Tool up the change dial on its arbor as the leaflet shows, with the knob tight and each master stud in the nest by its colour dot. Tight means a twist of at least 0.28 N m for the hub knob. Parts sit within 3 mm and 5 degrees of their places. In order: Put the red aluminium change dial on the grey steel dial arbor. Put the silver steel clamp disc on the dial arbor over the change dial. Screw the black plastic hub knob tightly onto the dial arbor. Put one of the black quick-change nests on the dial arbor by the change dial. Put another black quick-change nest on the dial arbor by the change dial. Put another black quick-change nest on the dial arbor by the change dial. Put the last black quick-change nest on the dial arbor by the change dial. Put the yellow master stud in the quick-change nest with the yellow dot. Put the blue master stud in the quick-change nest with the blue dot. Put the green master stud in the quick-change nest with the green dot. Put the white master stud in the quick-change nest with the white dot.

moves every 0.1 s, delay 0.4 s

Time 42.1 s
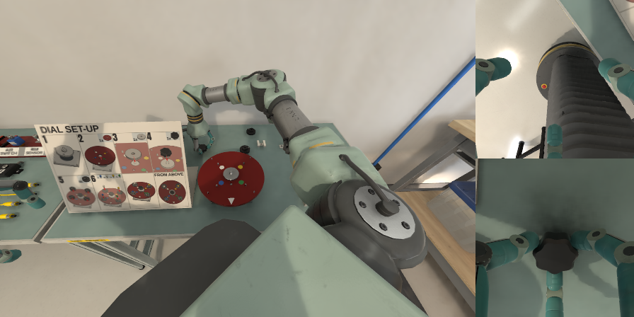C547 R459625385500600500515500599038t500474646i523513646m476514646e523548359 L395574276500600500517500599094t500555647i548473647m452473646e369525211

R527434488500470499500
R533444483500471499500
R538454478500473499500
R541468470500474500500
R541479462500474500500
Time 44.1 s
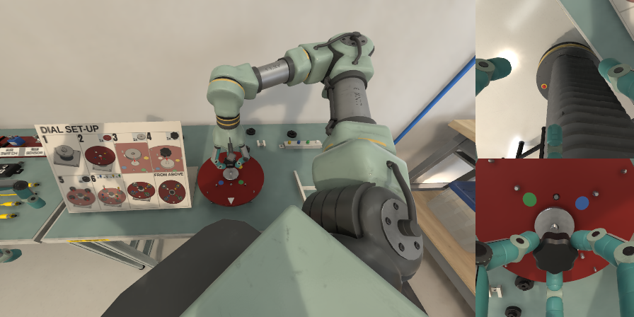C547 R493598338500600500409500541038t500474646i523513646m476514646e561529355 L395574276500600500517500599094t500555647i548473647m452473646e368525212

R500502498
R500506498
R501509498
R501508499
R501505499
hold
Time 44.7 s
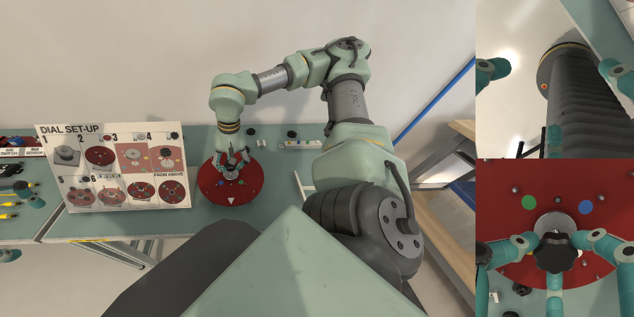C547 R494601338500600500409500540038t500474646i523513646m476514646e561531355 L395574276500600500517500599094t500555647i548473647m452473646e368525212

hold
hold
R500499499501516500500e496498501
R500499499501533500500
R500499499500553500500
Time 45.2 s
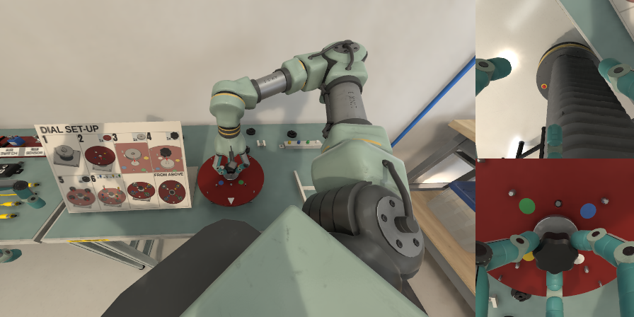C547 R494604338500600500409500540038t500474646i523513646m476514646e561533355 L395574276500600500517500599094t500555647i548473647m452473646e369525211

R500499499500565500500
R500498499500572500500
R501498499500575500500
R501498499500576500500
R501498499500577500500
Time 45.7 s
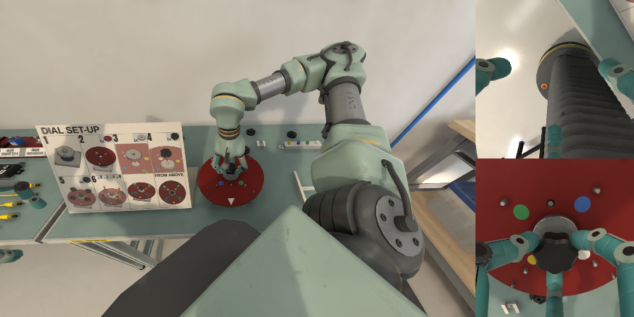C547 R494605338500600500424500565038t500474646i523513646m476514646e560533356 L395575276500600500517500599094t500555647i548473647m452473646e368525212

R501498499500577500500e498507501
R501498499500577500500
R501498498500577500500i479491491m517488491
R501498498500576500500
R502498498500576500500
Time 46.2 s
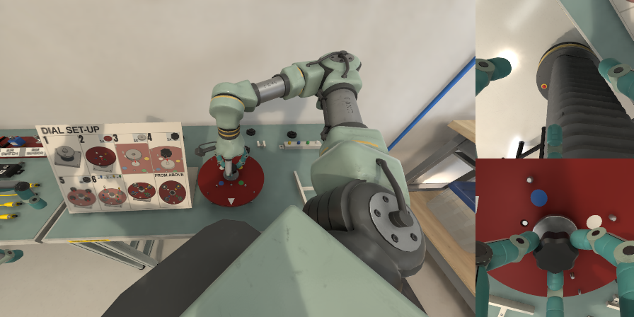C547 R494606338500600500519500598038t500474646i524512646m477514646e561538356 L395575276500600500517500599094t500555647i548473647m452473646e369525211

R502498498500576500500
R502498498500577499500
R502498497500577499500
R502498497500577500500
R501498497500576500500e497508501
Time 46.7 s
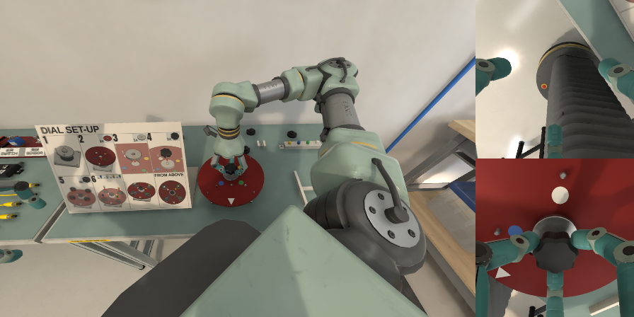C547 R493605338500600500596500528038t500474646i524513647m476514646e561542357 L395575276500600500517500599094t500555647i548473647m452473646e369525211

R501498497499576500500
R501498497499576500500
R501498497500577500500
R500498497500577500500
R500498497500577500500
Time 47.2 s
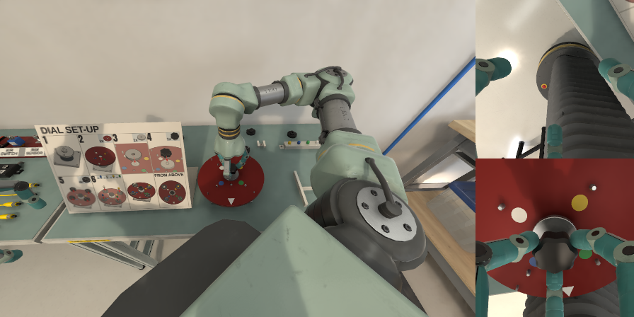C547 R494605338500600501569501427038t500474646i523512646m476513646e561547357 L395575276500600500517500599094t500555647i548473647m452473646e369525211

R500498497500576500500
R500498498500576500500
R500498498500576500500
R500498498500577500500
R500498498500573500500e496512500
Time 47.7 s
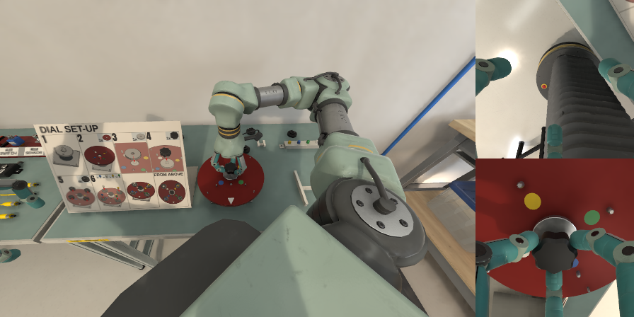C547 R494605338500600500467500406037t500474646i523512646m476513646e561551357 L395574276500600500517500599094t500555647i548473647m452473646e369524211

R500498498500552500500
R500498499500528501500
hold
hold
hold
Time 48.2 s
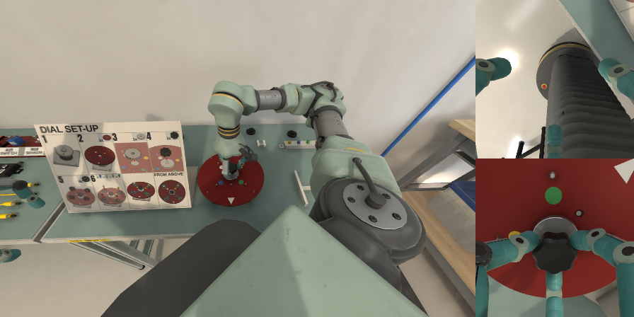C547 R494605338501600500401501485038t500474646i522513646m475513646e560557358 L395574276500600500517500599094t500555647i548473647m452473646e369525211

hold
R500498499500485500500t500508497i490495496m510494496
R500498499500467500500t500501500i499500500m500500501
R500498499501447500500t500499500i501500500m499501500
R500498499501434500500t500497500i503501500m498502500
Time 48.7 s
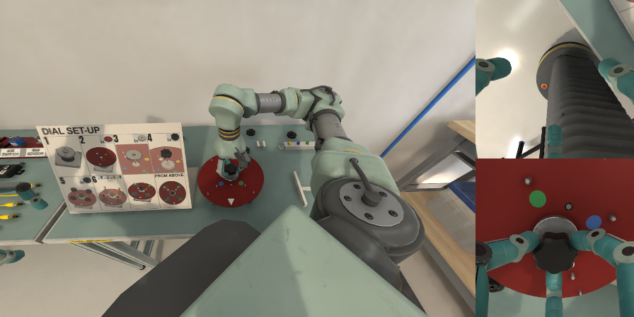C547 R494606338500600500400500510038t500474646i523513646m475513646e560559358 L395576276500600500517500599094t500555647i548473647m452473646e368525211

R500499499500427500500t500497499i503501499m498502499
R500499499500424500500t500496500i505503500m497503500
R501499498500423500500t500496500i504502500m498502500
R501498498500423500500
R501499498500423500500
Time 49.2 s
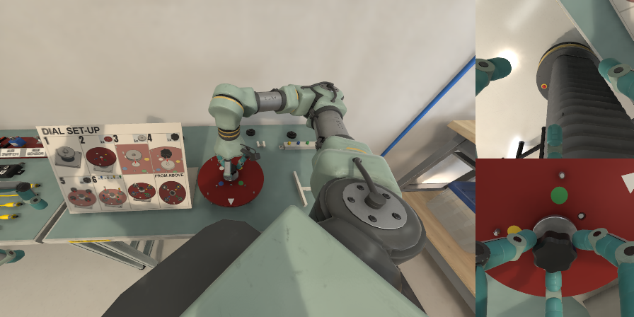C547 R494606338500600500412500452043t500471646i524514647m473514646e560556358 L395576276500600500517500599094t500555647i548473647m452473646e368525212

R500499499500423500500
R500499499500423500500e500486500
R500498499500423500500
R501498499500423500500
R501498499500423500500
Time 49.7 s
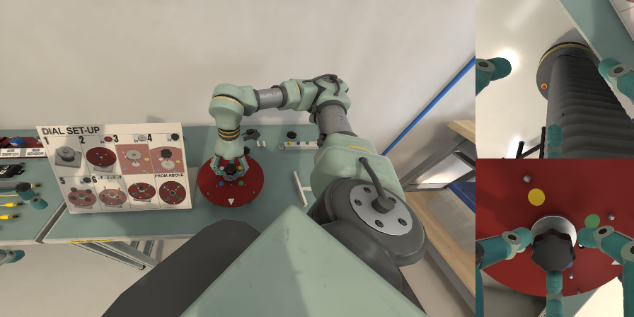C547 R494606338500600500502500400051t500467646i529517647m471516646e561551358 L395576276500600500517500599094t500555647i548473647m452473646e368525212

R501499499500423500500
R500499499500423500500
R500499499500423500500
R500499499500423500500
R501498499500423500500e498486498
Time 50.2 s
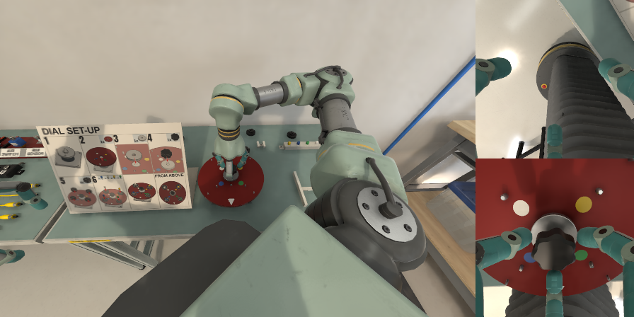C547 R494606338500600500590500457051t500467646i529517647m471516646e561546357 L395576276500600500517500599094t500555647i548473647m452473646e368525212

R501498499500423500500
R501498499500423500500
R500498499500423500500
R500499499500423500500
R500499499499423500500
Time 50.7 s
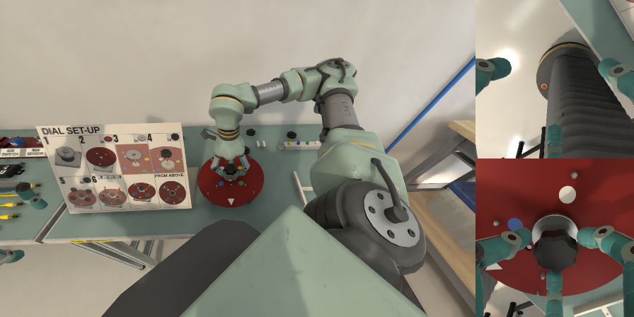C547 R494606338501600500579499561051t500467646i529517647m471516646e561541357 L395575276500600500517500599094t500555647i548473647m452473646e368525211

R500499499499423500500
R500499499500423500500
R501499499500423500500e497487498
R501499499500427500500
R500498499500447500500
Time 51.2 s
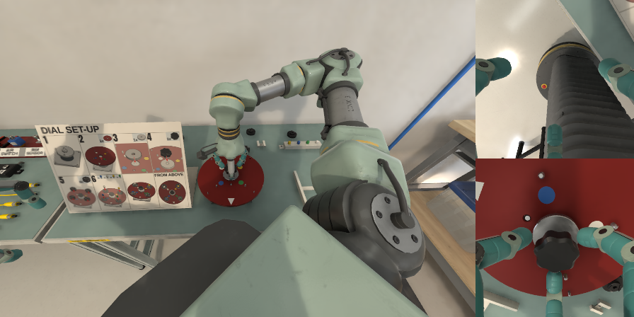C547 R494605338500600500481500598051t500467646i529517647m471516646e561536356 L395575276500600500517500599094t500555647i548473647m452473646e368525211

hold
R500499499500490500500
hold
hold
hold
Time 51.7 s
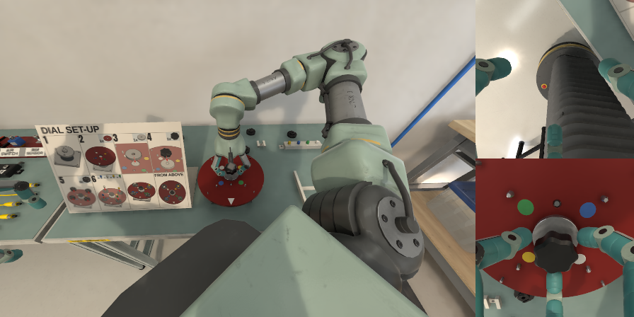C547 R494605338500600500408500540051t500467646i529517647m471516646e560532355 L395575276500600500517500599094t500555647i548473647m452473646e368525212

hold
R501498499500516500500t500504500i496498500m503499500
R500498499500533500500t500511500i490494500m510495500
R500499499500553500500t500511500i490494500
R500499499500565500500t500505500i499500500m504498500
R501499499500572500500t500503498i494497497m506496497
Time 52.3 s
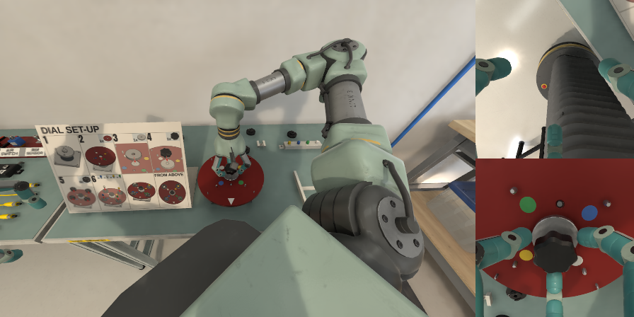C547 R494606338500600500407500536051t500467646i529517647m471516646e560532355 L395575276500600500517500599094t500555647i548473647m452473646e368525212

R501500499500576500500t500509495i486493492m513491493
R500500499501576500500t500513494i480490490m517487491
R501499498500577500500i481491491
R501498498500576500500e498508501
R501498498500577500500m515489492
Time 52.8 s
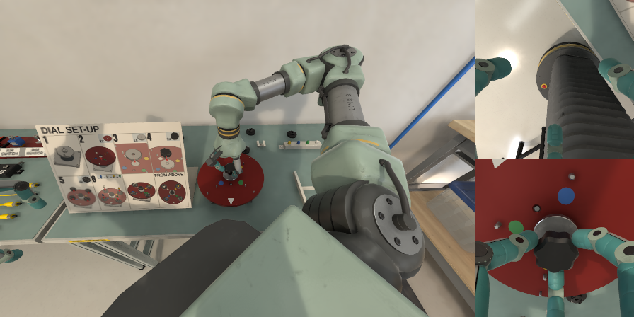C547 R494605338500600500461500592040t500473647i524513647m476516647e560535356 L395575276500600500517500599094t500555647i548473647m452473646e368525212

R501498498500577500500
R501498498500577500500
R501499498500576500500
R501498498500576500500
R501498498500576500500
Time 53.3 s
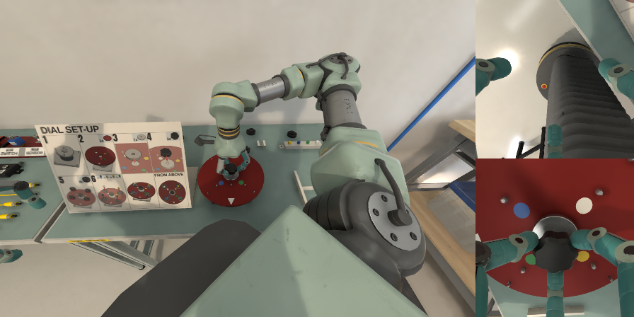C547 R494605338500600500564500577038t500473646i524513646m477514646e561539356 L395575276500600500517500599094t500555647i548473647m452473646e369525211

R501498498500577499500e498509502
R501498497500577499500
R501498497500577499500i481493492m514489493
R501498497500576500500
R501499498500576500500
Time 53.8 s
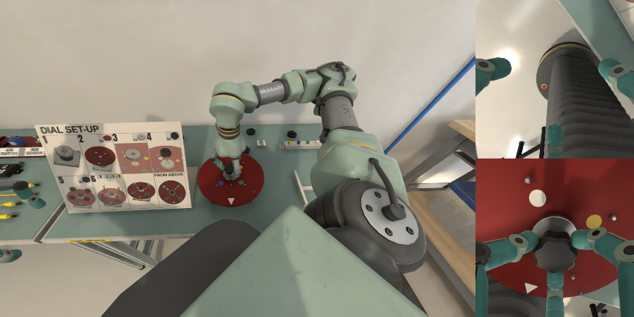C547 R494605338499600500598501479038t500473646i524512646m477514646e561544357 L395574276500600500517500599094t500555647i548473647m452473646e369525211

R501498498500576500500
R500498498500577500500e496510501
R500498498500577500500
R500499498500577500500
R500498498500576500500
